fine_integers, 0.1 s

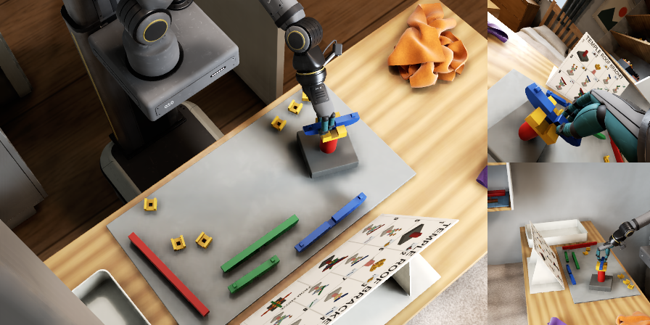R 509 166 994, 5 -2 -100, 93 -36 6, 12, tips 12 28 106, 18 52 107, 3 52 108. Camera 1000 -398 2268, -37 26 -89, 62 78 -3
50922,16612,99433,25505,17537,510,1162,1238,2780,10618,1823,5237,10669,313,5168,10814

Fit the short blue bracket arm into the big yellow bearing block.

50899,16650,99340,25513,17550,494,1166,1338,2880,10519,1840,5451,10682,338,5360,10842
